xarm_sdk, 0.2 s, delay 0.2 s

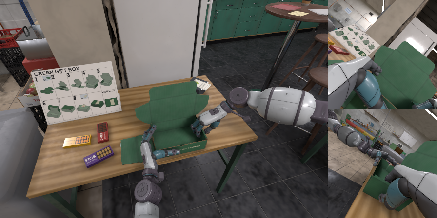R 716 -122 823, 2 22 -98, 9 97 22, 3, tips 21 51 150, 29 74 153, 6 75 153. L 726 77 854, 58 -81 -12, -80 -53 -27, 119, tips 21 37 141, 30 -128 154, 9 -125 158. Base. Camera 243 205 1505, 71 -20 -68, -28 -96 -1
right.set_servo_cartesian([716.2, -122.0, 823.2, 167.5, 0.0, 174.6])
right.set_gripper_position(22)
right.move_thumb(21.2, 51.0, 149.9)
right.move_index(28.6, 73.7, 153.2)
right.move_middle(6.0, 75.2, 152.7)
left.set_servo_cartesian([725.5, 76.7, 854.2, -114.7, -72.8, -120.7])
left.set_gripper_position(850)
left.move_thumb(20.6, 36.5, 141.2)
left.move_index(29.6, -127.7, 154.2)
left.move_middle(8.6, -125.3, 158.2)
base.move(0.0, 0.0, 0.0)

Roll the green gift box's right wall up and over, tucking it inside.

right.set_servo_cartesian([716.6, -121.5, 822.9, 167.2, 0.0, 174.5])
right.set_gripper_position(0)
right.move_thumb(21.2, 71.1, 141.8)
right.move_index(28.9, 53.1, 144.5)
right.move_middle(6.9, 61.3, 144.7)
left.set_servo_cartesian([725.5, 76.8, 851.4, -115.7, -73.3, -119.8])
left.move_thumb(20.0, 37.8, 139.8)
left.move_index(29.7, -130.0, 153.9)
left.move_middle(-3.9, -137.5, 148.6)
